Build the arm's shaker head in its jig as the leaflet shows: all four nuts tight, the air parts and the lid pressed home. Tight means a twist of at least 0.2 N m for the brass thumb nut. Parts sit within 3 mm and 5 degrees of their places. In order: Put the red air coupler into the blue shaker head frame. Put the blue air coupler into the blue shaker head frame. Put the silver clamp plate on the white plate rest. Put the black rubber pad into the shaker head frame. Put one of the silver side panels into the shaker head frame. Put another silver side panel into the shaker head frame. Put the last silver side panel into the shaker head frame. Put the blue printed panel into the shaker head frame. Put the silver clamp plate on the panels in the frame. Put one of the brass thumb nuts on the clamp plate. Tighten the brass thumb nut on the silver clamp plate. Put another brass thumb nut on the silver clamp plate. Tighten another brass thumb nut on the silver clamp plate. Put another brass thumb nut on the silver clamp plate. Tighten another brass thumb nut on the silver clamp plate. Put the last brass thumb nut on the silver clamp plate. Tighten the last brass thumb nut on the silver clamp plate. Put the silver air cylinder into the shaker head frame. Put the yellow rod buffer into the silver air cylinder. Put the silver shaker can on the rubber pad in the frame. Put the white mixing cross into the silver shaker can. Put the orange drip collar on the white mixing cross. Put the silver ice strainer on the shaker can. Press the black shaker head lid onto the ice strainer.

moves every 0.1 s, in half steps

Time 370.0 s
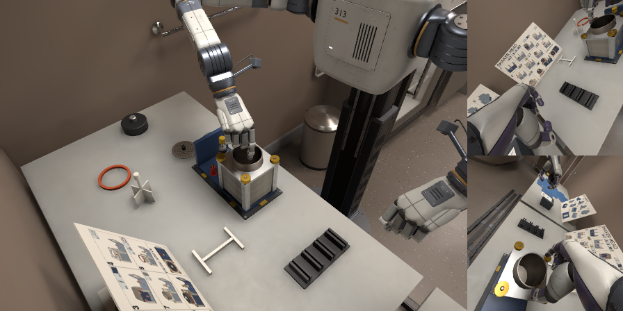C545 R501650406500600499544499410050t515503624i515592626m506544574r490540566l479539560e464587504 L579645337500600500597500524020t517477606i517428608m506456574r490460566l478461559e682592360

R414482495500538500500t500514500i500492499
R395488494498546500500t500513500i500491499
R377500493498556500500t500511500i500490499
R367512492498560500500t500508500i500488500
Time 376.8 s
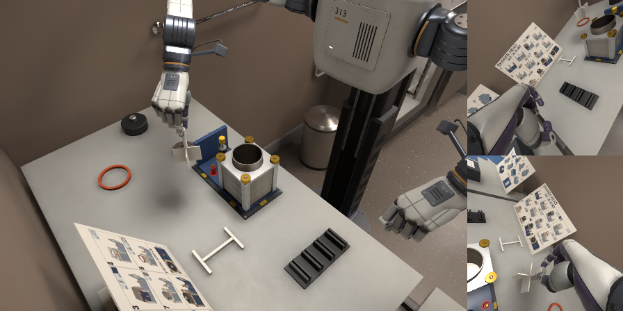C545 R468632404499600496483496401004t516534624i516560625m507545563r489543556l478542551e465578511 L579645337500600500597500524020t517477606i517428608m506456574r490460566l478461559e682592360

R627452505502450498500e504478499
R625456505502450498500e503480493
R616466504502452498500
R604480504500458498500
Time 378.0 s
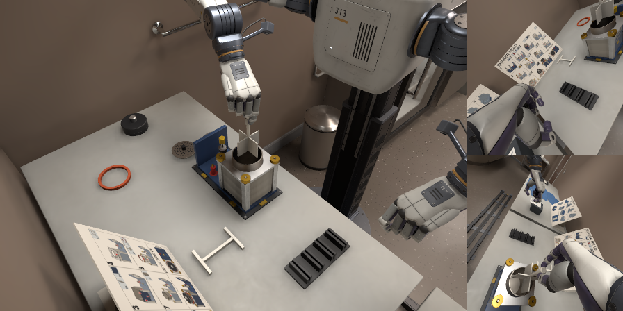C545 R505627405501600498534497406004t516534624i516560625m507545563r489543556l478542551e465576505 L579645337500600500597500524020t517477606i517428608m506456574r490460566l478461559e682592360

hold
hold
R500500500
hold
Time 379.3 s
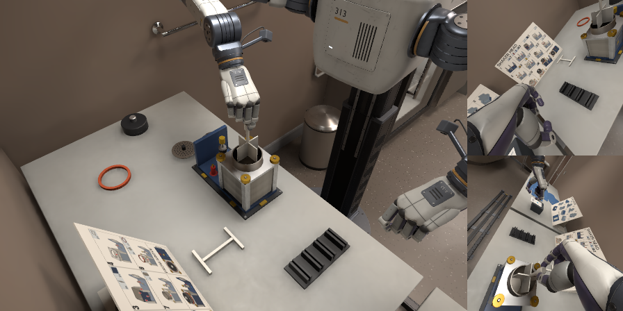C545 R505632406501600496535496406004t516534624i516560625m507545563r489543556l478542551e465578506 L579645337500600500597500524020t517477606i517428608m506456574r490460566l478461559e682592360

R500558500
R500562500
R500564500
R500566500e497524492
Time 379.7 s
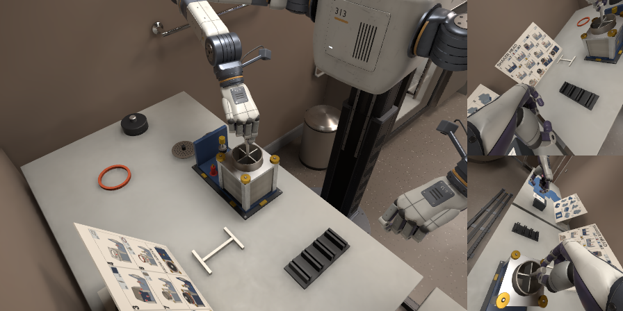C545 R504644406501600496535496406004t516534624i516560625m507545563r489543556l478542551e464584505 L579645337500600500597500524020t517477606i517428608m506456574r490460566l478461559e682592360

R500566500
R500562500
R500556502
R500544500
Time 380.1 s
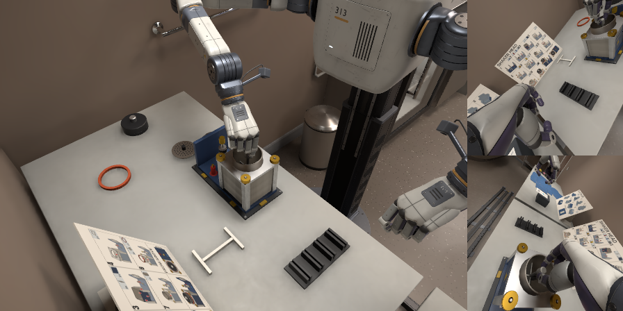C545 R505657406501600496535496406004t516534624i516560625m507545563r489543556l478542551e464590503 L579645337500600500597500524020t517477606i517428608m506456574r490460566l478461559e682592360

R500530500
R500520500
R500510500
hold
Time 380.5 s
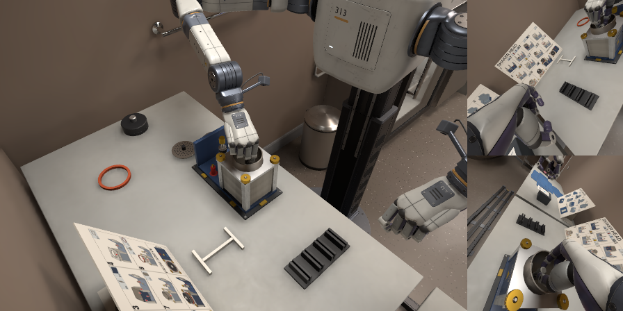C545 R504663406501600496535496406004t516534624i516560625m507545563r489543556l478542551e464592502 L579645337500600500597500524020t517477606i517428608m506456574r490460566l478461559e682592360

hold
Rt502508498i501492498
Rt500503499i500497499
Rt500499500i500501500
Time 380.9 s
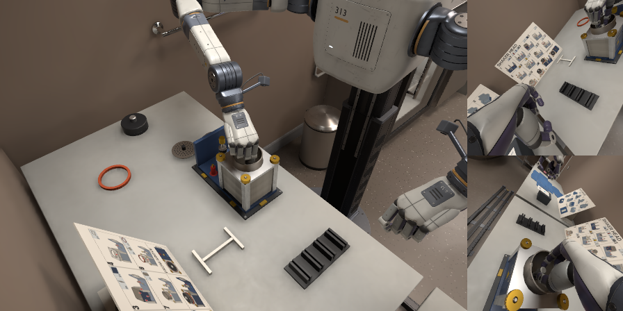C545 R504663406501600496535496406004t516534624i516560626m507545563r489543556l478542551e464592502 L579645337500600500597500524020t517477606i517428608m506456574r490460566l478461559e682592360

Rt500497500i500503500
Rt500496500i500504500
hold
Rm500500502r500499502l500499501
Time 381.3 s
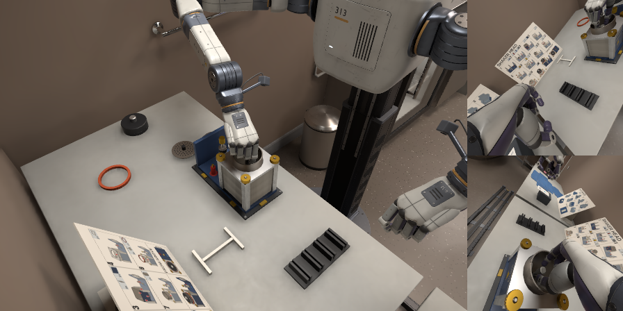C545 R504663406501600496535496406010t516530624i516564626m507545563r489543556l478542551e464592502 L579645337500600500597500524020t517477606i517428608m506456574r490460566l478461559e682592360

Rt499499500i499501500m500499506r501496504l501497503
Rm500499504r500499505l501498505
Rt499499500m500499507r500499503
Rr500501505l500500502
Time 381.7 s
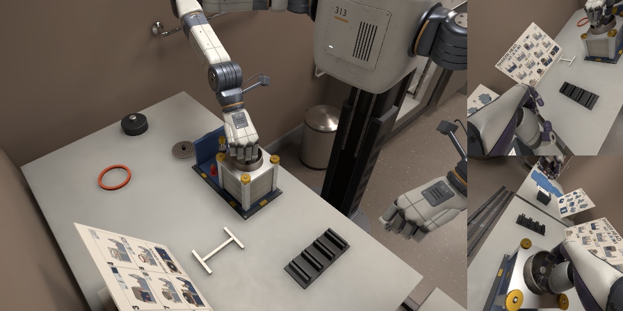C545 R504663406501600496535496406011t515529624i515565626m507544570r490541561l478539556e464592502 L579645337500600500597500524020t517477606i517428608m506456574r490460566l478461559e682592360

R500490502m500500505l500500502
R500478502
R500468500m500500502r500500502e501480504
R500466500l501500502e502476500
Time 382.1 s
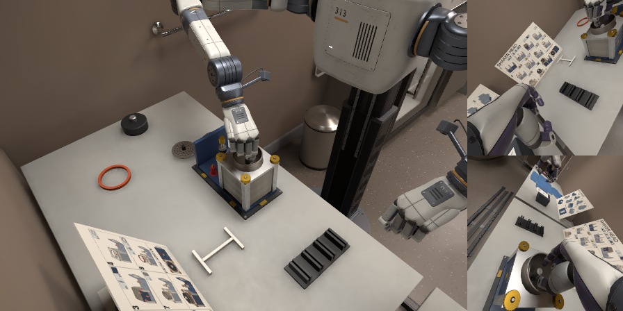C545 R504658406501600496535496406011t515528624i515565626m507544574r490541565l478539557e464590503 L579645337500600500597500524020t517477606i517428608m506456574r490460566l478461559e682592360

R500466500r500499501
R500470500r500499501
R500484500l500500501
R500494500
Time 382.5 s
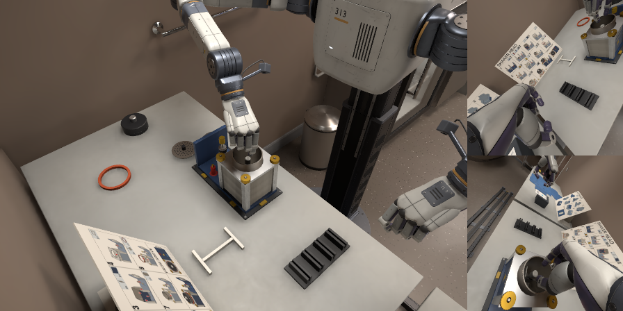C545 R505653406501600496535496406011t515528624i515565626m507544574r490540566l479539559e464587504 L579645337500600500597500524020t517477606i517428608m506456574r490460566l478461559e682592360

hold
hold
R492492499500504500500t500488500i500511500
R482484503500506500500t500476500i500523500
R463482506500512500500t500467500i500533500
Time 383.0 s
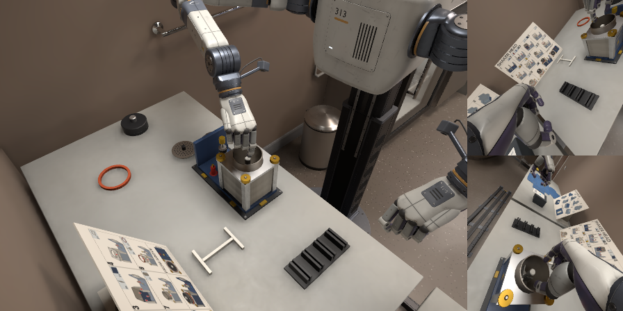C545 R502651406500600496532496405035t515513625i515581626m507544574r490540566l479539559e464586505 L579645337500600500597500524020t517477606i517428608m506456574r490460566l478461559e682592360

R447490509500518500500t500470499i500530498
R423498511502526500500t500481498
R405506514502532500500
R390520519502538498500e502508538
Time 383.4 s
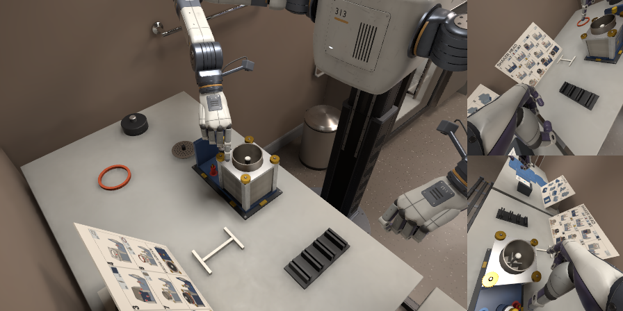C545 R489651408500600497517497401070t515488623i515604624m507544574r490540566l479539559e464587512 L579645337500600500597500524020t517477606i517428608m506456574r490460566l478461559e682592360

R382536520502540498500e502512536
R376544521502542498500e502516524
R375544519502542500500e501518520
R375542519502542500500e500516510
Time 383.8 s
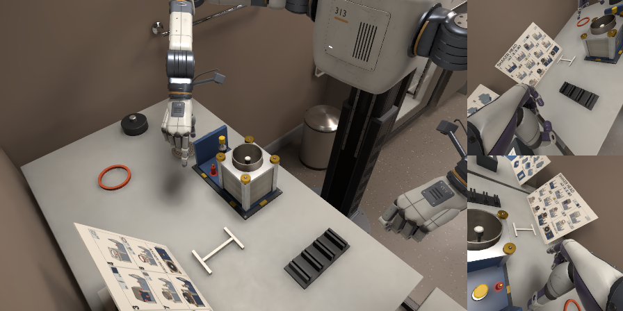C545 R464659412501600498488498401071t515488623i515604624m507544574r490540566l479539559e464590517 L579645337500600500597500524020t517477606i517428608m506456574r490460566l478461559e682592360

R378542521502542500500e500516502 Le500500500
R378542521500542500500e497518496
R375544519500542498500e498518486
R375542519500542498500
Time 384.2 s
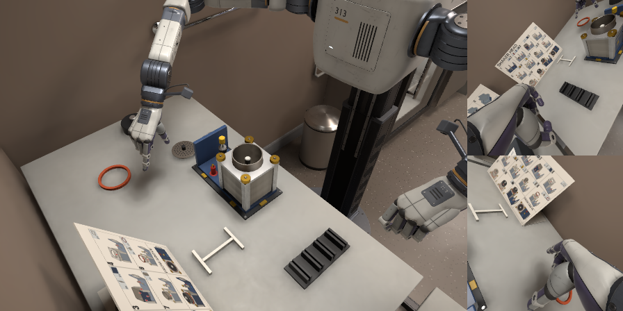C545 R439667417502600498460499408071t515488623i515604624m507544574r490540566l479539559e464593516 L579645337500600500597500524020t517477606i517428608m506456574r490460566l478461559e682592360

R375544519500542500500
R377544519500542500500
R381546518500540500500
R395552516500536500500
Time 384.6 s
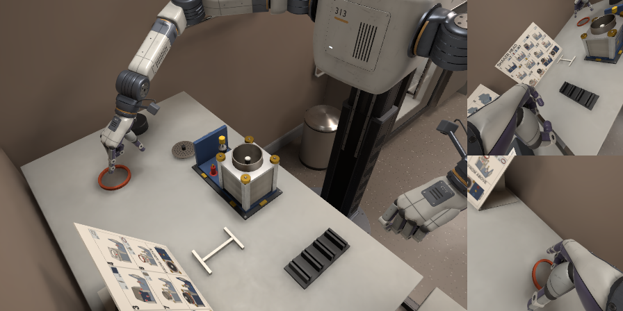C545 R415676421503600497435500424071t515488623i515604624m507544574r490540566l479539559e464599510 L579645337500600500597500524020t517477606i517428608m506456574r490460566l478461559e682592360

R413552513500530500500
R437550509500522500500
R454546506500516500500
R476538502e507522470
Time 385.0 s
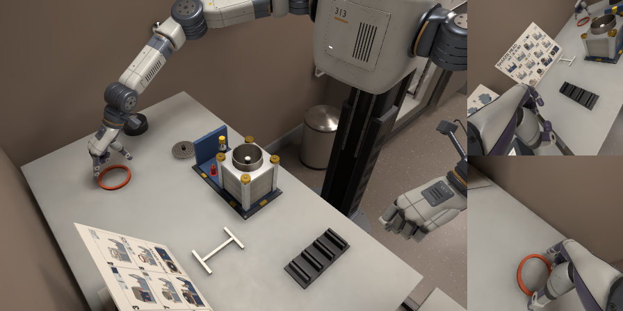C545 R400687424504600497423501437071t515488623i515604624m507544574r490540566l479539559e465607500 L579645337500600500597500524020t517477606i517428608m506456574r490460566l478461559e682592360

R490528500500504502500
R498516498
R500508498
hold
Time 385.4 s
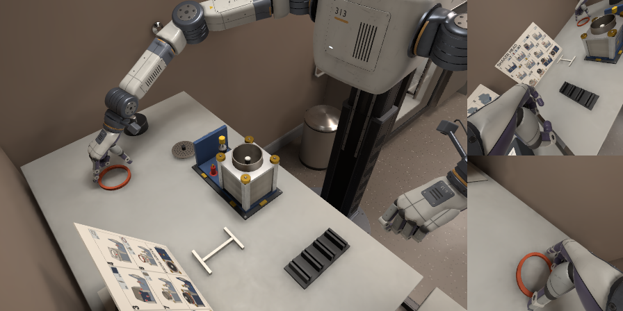C545 R399690423503600497422500437071t515488623i515604624m507544574r490540566l479539559e465609498 L579645337500600500597500524020t517477606i517428608m506456574r490460566l478461559e682592360

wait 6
Rm499500501
Ri503502500m499501512
Ri506502500m498509532
Ri507502500m499538546
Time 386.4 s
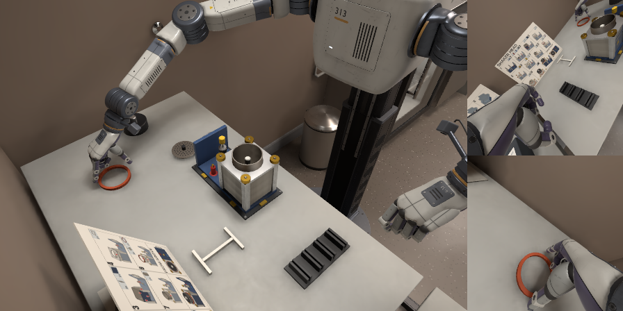C545 R399690423503600497422500437071t515488623i517605624m506543582r490540566l479539559e465609497 L579645337500600500597500524020t517477606i517428608m506456574r490460566l478461559e682592360

Ri506501500m501559537
Ri503500500m502546518
Rm502527502
Rm500511499
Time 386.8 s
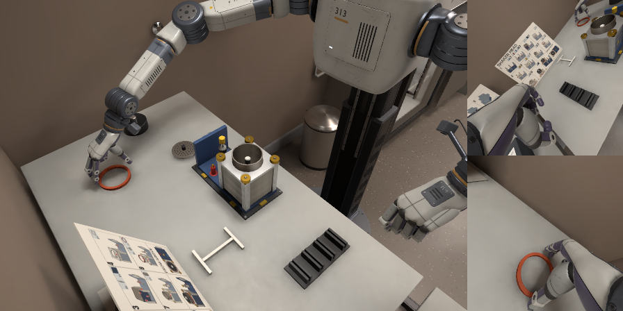C545 R399690423503600497422500437096t515488623i524606624m506598626r490540566l479539559e465609497 L579645337500600500597500524020t517477606i517428608m506456574r490460566l478461559e682592360

hold
R500508500m500503500
R500522498498500500500
R500532498
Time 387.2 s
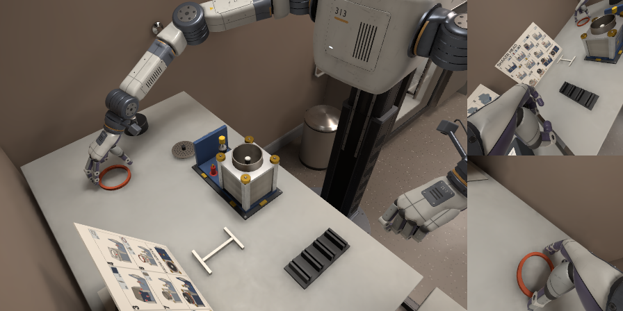C545 R399691423503600497422500437096t515488623i524606624m506606625r490540566l479539559e466610497 L579645337500600500597500524020t517477606i517428608m506456574r490460566l478461559e682592360

R498530498
R498520500
hold
hold
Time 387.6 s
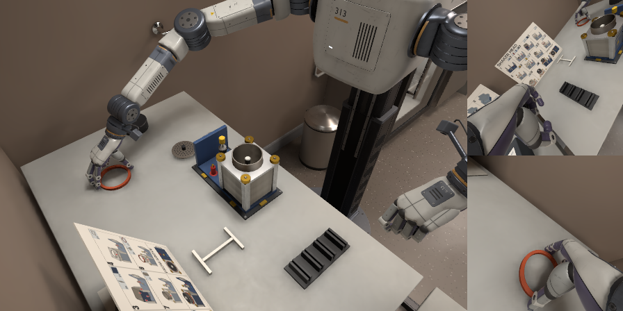C545 R399696423503600496422499437096t515488623i524606624m506606625r490540566l479539559e467613495 L579645337500600500597500524020t517477606i517428608m506456574r490460566l478461559e682592360

hold
R500502500
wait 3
Rt500504501i500492501m500494500
hold
Rt500505501i500496501
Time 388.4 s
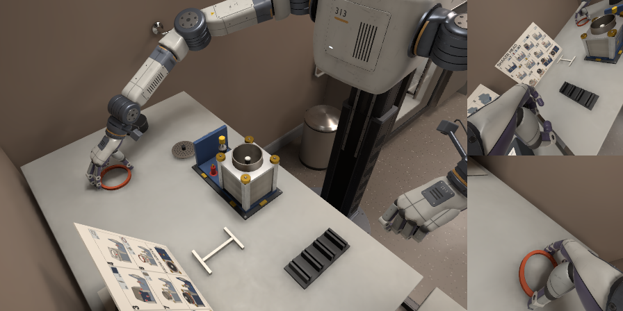C545 R399696423503600496422499437096t515489623i524601625m506603625r490540566l479539559e467613495 L579645337500600500597500524020t517477606i517428608m506456574r490460566l478461559e682592360

Rt500506502i500498501m500498501
R502502500t500511502i500495501m500496501r500500499l500500499
Rt500514503i499491502m500493501r500500497l501500497
R500504500t501515503i499490502m500491501
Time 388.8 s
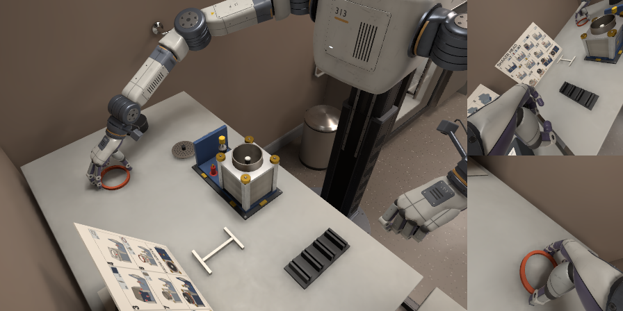C545 R399696423502600496422499437092t515494625i524600625m506602625r490540565l478539559e467613495 L579645337500600500597500524020t517477606i517428608m506456574r490460566l478461559e682592360

Rt501513502i499489502m500491501r500500497l501501497
Rr500500497l501500498
Rl500500498
Ri500493500m500495500r500500497l500500498
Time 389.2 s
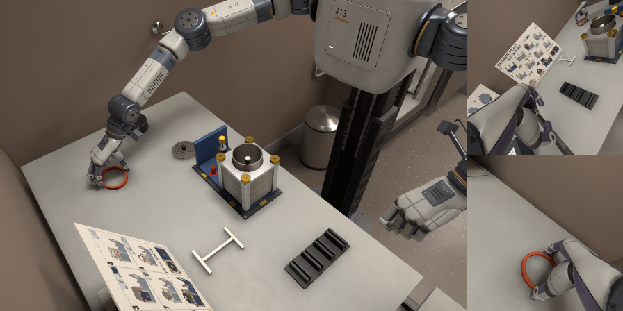C545 R399696423502600495422499437079t515502626i523595626m506596626r490540562l479540555e467613495 L579645337500600500597500524020t517477606i517428608m506456574r490460566l478461559e682592360

R502502502t500505500i500494500l500500498
R502492502t500504500i500496500m500497500r500501497l500501498
R500480500t500502499i500499500m499500500l500501498
R498470498t500500499m500501500
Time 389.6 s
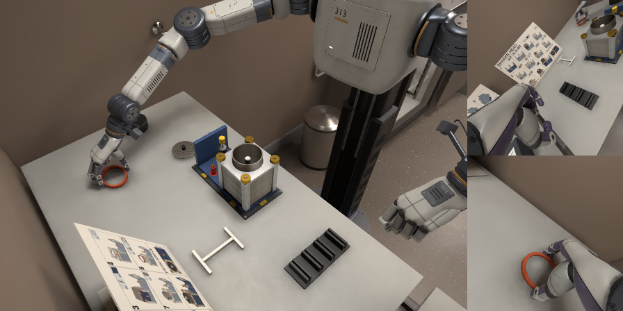C545 R399695423503600496422500437075t515503626i524593626m506593626r490541558l479540552e466612496 L578645337500600500597500524020t517477606i517428608m506456574r490460566l478461559e682592360

R500468500t500499499m500502500r499502499l500501500
R500480502m500501500r499501501l500500501
Rr500500502l500500502
Rt501500500r500499503l501499503
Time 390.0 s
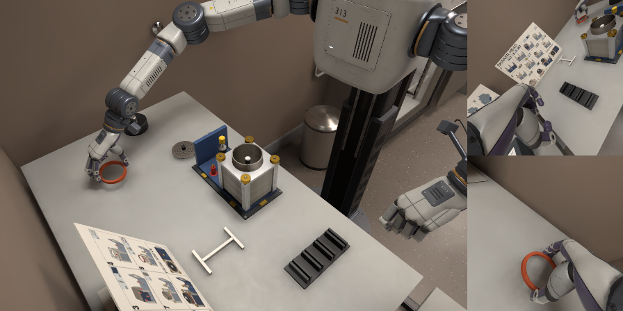C545 R399690423503600496422500437079t514500625i524593626m506595626r490542559l478541553e465610498 L579645337500600500597500524020t517477606i517428608m506456574r490460566l478461559e682592360

R500500498i500499500m500501500r500499503l501499503
Rr500500503l501499503
Rt500501500
Rr500500502l500500502
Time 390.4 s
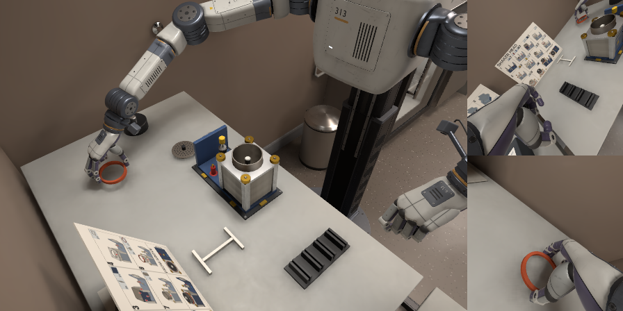C545 R399690423503600496422500437082t515498624i524594626m506596626r490541563l479539557e465610498 L579645337500600500597500524020t517477606i517428608m506456574r490460566l478461559e682592360

Ri500499500
Rt500501500
R500498498r500500501
hold
R500498500
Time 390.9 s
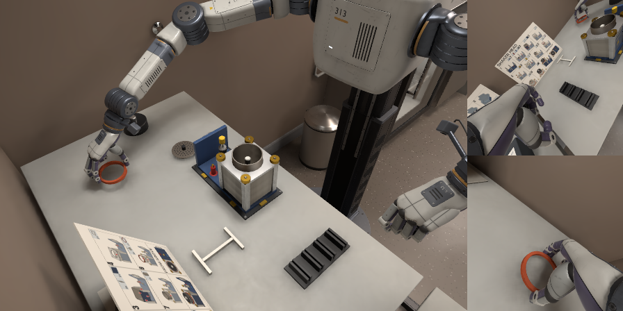C545 R399690423503600496422500437083t515497624i524595626m506596626r490541564l479540558e465610497 L579645337500600500597500524020t517477606i517428608m506456574r490460566l478461559e682592360

Rl500500501
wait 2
R504488499
R510476498
R522464496500498500500e491464518
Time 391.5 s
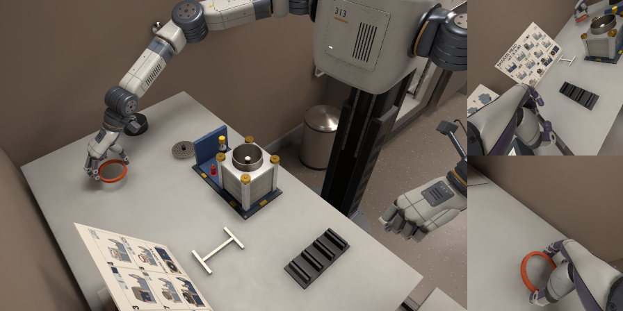C545 R399689423503600496422500437083t515497624i524595625m506596626r490541564l478540559e465608499 L578645337500600500597500524020t517477606i517428608m506456574r490460566l478461559e682592360

R534460494502498500500
R551452491502498500500
R567450487502496498500
R579452484502496498500
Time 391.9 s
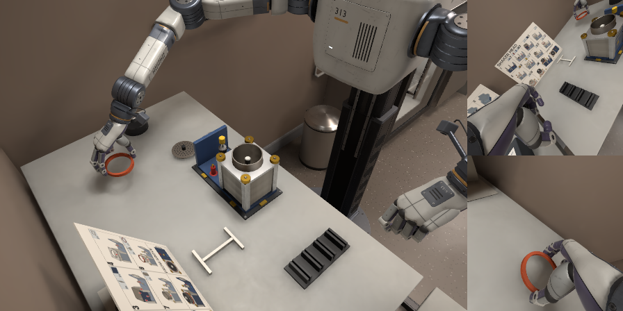C545 R409679421503600497423500436083t515497624i524595625m506596626r490541564l478540559e464599505 L579645337500600500597500524020t517477606i517428608m506456574r490460566l478461559e682592360

R588458483504496497500
R594462482504496499500
R596464481504494499500e502470514
R594464482e499474508
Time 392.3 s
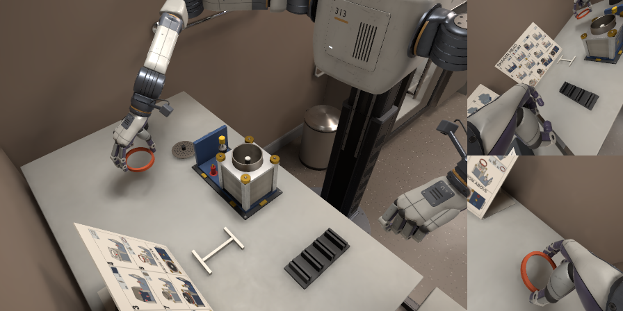C545 R425672418503600499425501434083t515497624i524595625m506596626r490541564l478540559e464593510 L579645337500600500597500524020t517477606i517428608m506456574r490460566l478461559e682592360

R594466482504494497500e501476504 Le500500500
R596466479e501478496
R596466481504494499500 Le502508502
R596462479
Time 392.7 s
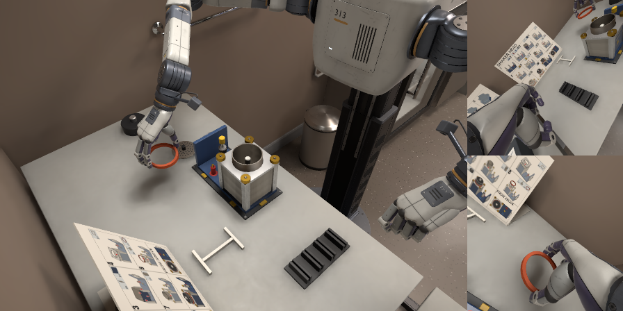C545 R444665414504600500427503432083t515497624i524595625m506596626r490541564l478540559e464588510 L579646337500600500597500524020t517477606i517428608m506456574r490460566l478461559e682593360

R594464480504494499500
R594468482
R594466482504494497500
R596466481504494497500
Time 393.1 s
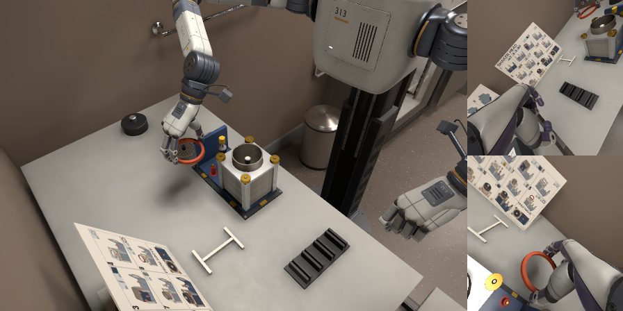C545 R466657410504600503430505429083t515497624i524595625m506596626r490541564l478540559e464584505 L579645337500600500597500524020t517477606i517428608m506456574r490460566l478461559e682592360

R594466482504494499500
R596464479
R596466479502496500500e509474446
R590476482504496499500e509476446
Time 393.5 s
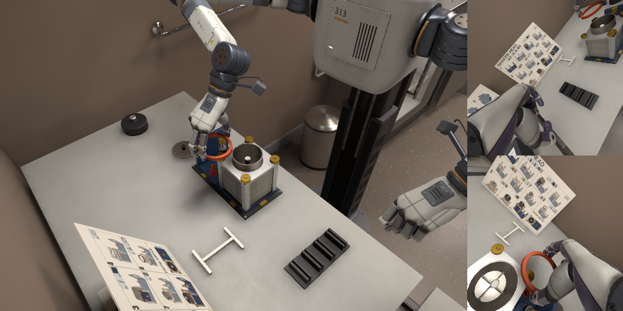C545 R482651407504600504432506427083t515497624i524595625m506596626r490541564l478540559e465580496 L579645337500600500597500524020t517477606i517428608m506456574r490460566l478461559e682592360

R580488484504494499500e511482445
R567500487
R555508491
R537516494502498498500
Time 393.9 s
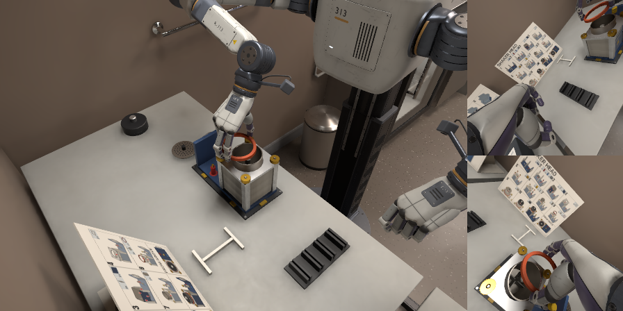C545 R499649404504600506434507425083t515497624i524595625m506596626r490541564l478540559e467578486 L579645337500600500597500524020t517477606i517428608m506456574r490460566l478461559e682592360

R524520496
R510520496
R504514499
R500508500
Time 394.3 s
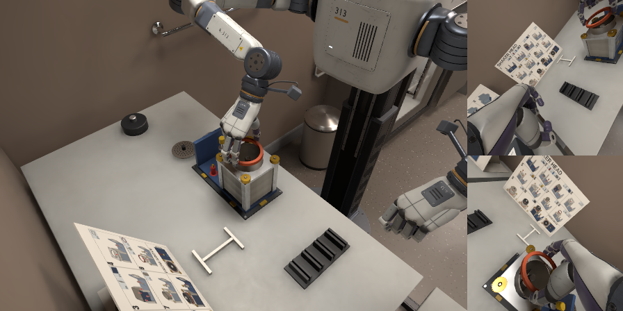C545 R502652403504600507435508425083t515497624i524595625m506596626r490541564l478540559e467581483 L579645337500600500597500524020t517477606i517428608m506456574r490460566l478461559e682592360

R498504500
hold
hold
R500500500
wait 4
R500512500500500502500
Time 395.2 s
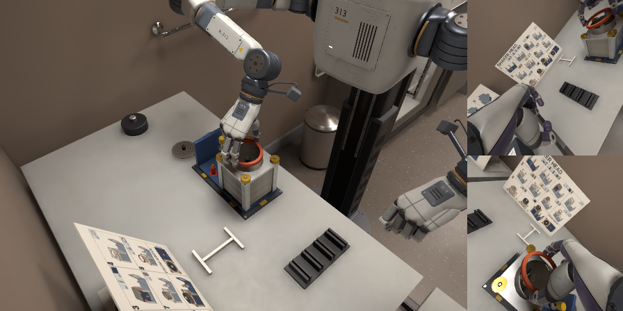C545 R502653403504600507435508425083t515497624i524595625m506596626r490541564l478540559e467581483 L579645337500600500597500524020t517477606i517428608m506456574r490460566l478461559e682592360

R500520502
R503522504500500502500
R505514505
R507506507
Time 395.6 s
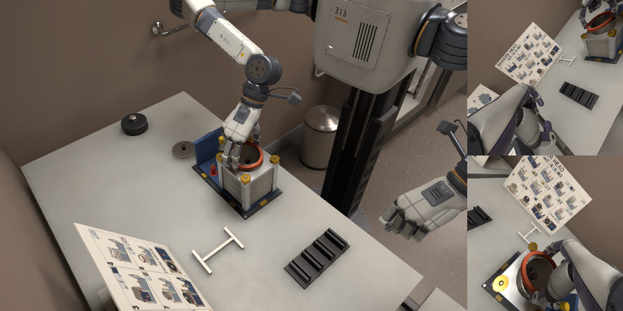C545 R502656403503600507435508425084t515497624i524595625m506596626r490541564l478540559e467583482 L579645337500600500597500524020t517477606i517428608m506456574r490460566l478461559e682592360

R507502507
R505502505
hold
hold
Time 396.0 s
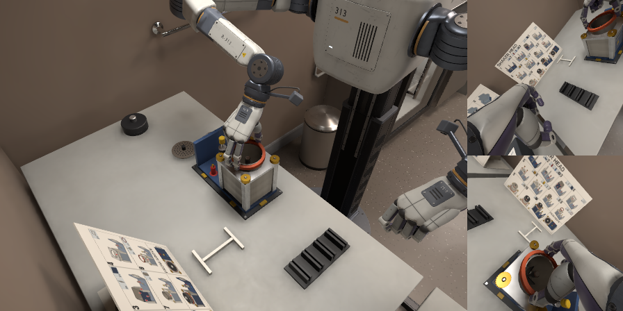C545 R503657405503600507435507425088t515495624i524597625m506597625r490541564l478540559e467583482 L579645337500600500597500524020t517477606i517428608m506456574r490460566l478461559e682592360

hold
Rt499499501i500499500m500499500
Rt499502501i500499500m500499500
Rt498502501
Rt498501500
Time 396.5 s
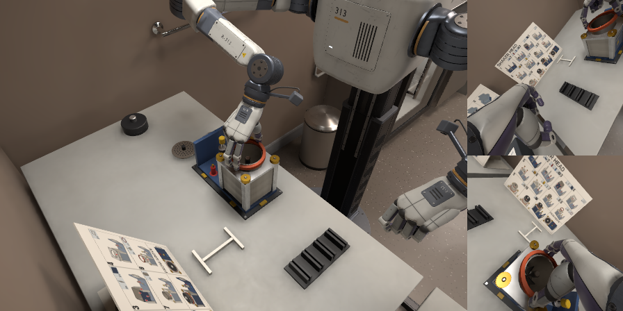C545 R503657405503600507435507425092t514491624i524598625m506598625r490541564l478540559e467583482 L579645337500600500597500524020t517477606i517428608m506456574r490460566l478461559e682592360

Rm500499500
hold
hold
hold
hold
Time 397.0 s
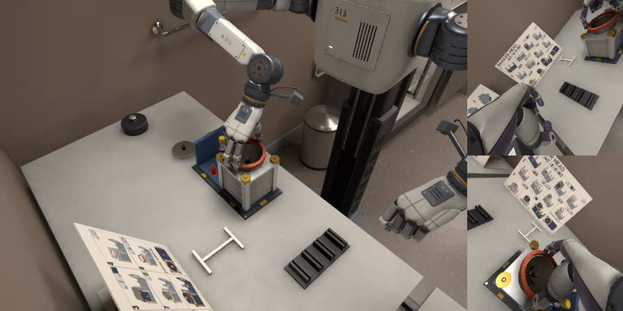C545 R503657405503600507435507425096t512488623i525599625m506599625r490541564l478540559e467583482 L579645337500600500597500524020t517477606i517428608m506456574r490460566l478461559e682592360

R502506502494500503500
R503512504490500504500e500506502
R503516506490500504500
R503516504490500504500t500499500
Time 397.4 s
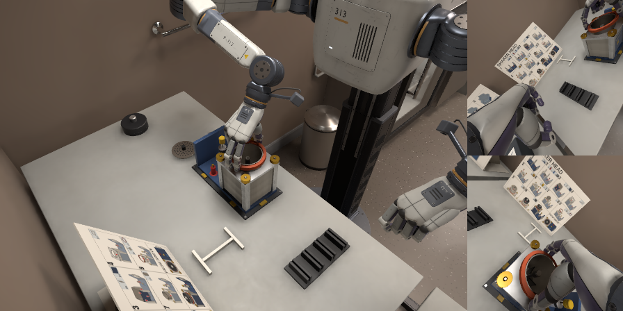C545 R504658405501600503434503425096t512487622i525599625m506600625r490541564l478540559e467584483 L579645337500600500597500524020t517477606i517428608m506456574r490460566l478461559e682593360

R500516500t500502501
R498518498t501502501
R498514498t501501500
Rt500499499
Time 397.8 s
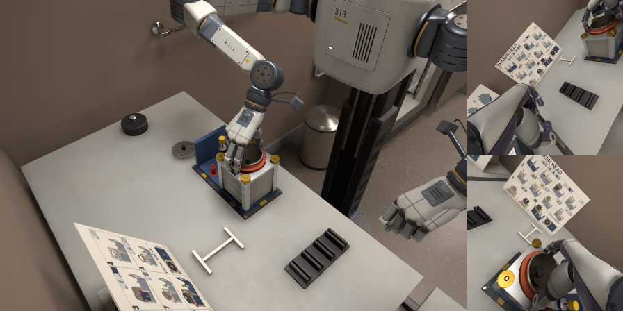C545 R504662405500600500434500425096t512485622i525599625m506599625r490541564l478540559e467587483 L579645337500600500597500524020t517477606i517428608m506456574r490460566l478461559e682592360

Rt500498499
hold
Rt505502501
Rt502502501
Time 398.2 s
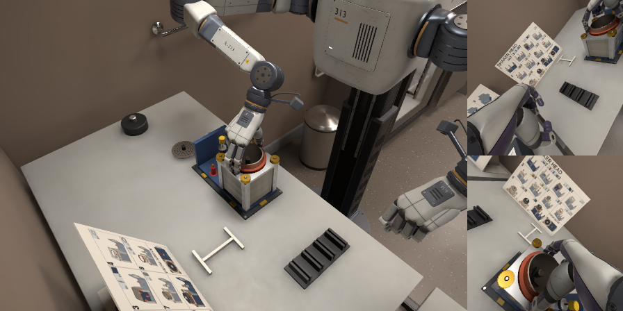C545 R504662405500600500434500425096t513483621i524597625m506598625r490541564l478540559e467587483 L579645337500600500597500524020t517477606i517428608m506456574r490460566l478461559e682592360

Rt499500500i500501500m500501500
R502500502t497497499i500503500m500503500
Rt498495498i500505500m500505500
R502500502t500497499i500509499m500508500
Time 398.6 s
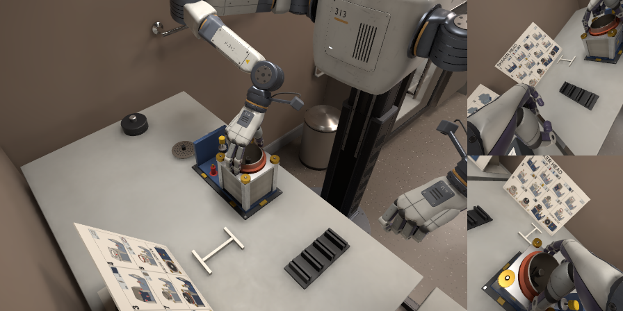C545 R504662405500600500434500425096t512482621i524600625m506600625r490541564l478540559e467587483 L579645337500600500597500524020t517477606i517428608m506456574r490460566l478461559e682592360

R502500502t502503501i500506499m500506500r500500501
R502500502t502506503l500500501
Rt502506502i499499500r500499501
R500492500t501504502
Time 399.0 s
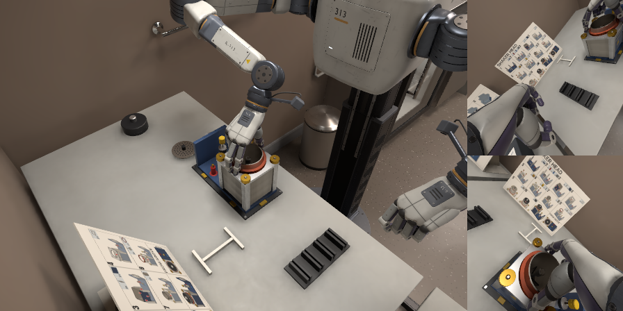C545 R504662405500600500434500425096t514484621i525607624m506606625r490541565l478540559e467587483 L579645337500600500597500524020t517477606i517428608m506456574r490460566l478461559e682592360

R500478500t501503501
R500466500
R500462500
R500470500e502476502
